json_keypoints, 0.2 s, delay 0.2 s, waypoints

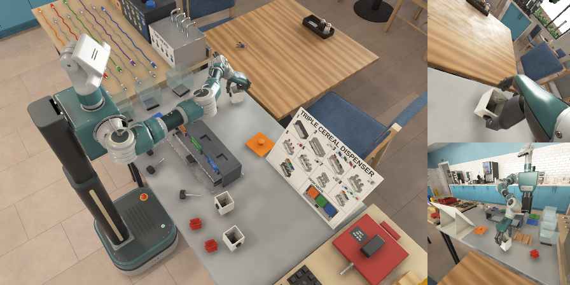R 733 44 94, 0 0 -100, 94 -33 -1, 79, tips 15 3 125, 23 97 126, 6 96 125, -10 41 65, -21 39 59. Base. Camera -67 -862 1320, 34 47 -82, 81 -59 0
{"arm": {"points": [734.0, 44.0, 213.6, 686.7, 60.8, 93.9, 780.1, 28.0, 93.3], "thumb": [14.7, 2.6, 125.2], "index": [23.4, 97.1, 126.0], "middle": [6.2, 95.9, 125.4], "ring": [-10.1, 40.7, 65.4], "little": [-21.2, 39.4, 59.0]}, "base": [0.0, 0.0, 0.000]}

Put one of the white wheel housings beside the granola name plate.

{"arm": {"points": [734.5, 44.3, 210.8, 688.5, 60.2, 91.2, 778.8, 29.1, 90.5], "thumb": [14.8, 4.4, 124.4], "index": [23.4, 94.0, 126.2], "middle": [6.2, 91.1, 125.5], "ring": [-10.1, 40.7, 66.4], "little": [-21.2, 38.4, 59.0]}, "base": [-0.5, -0.2, 0.000]}
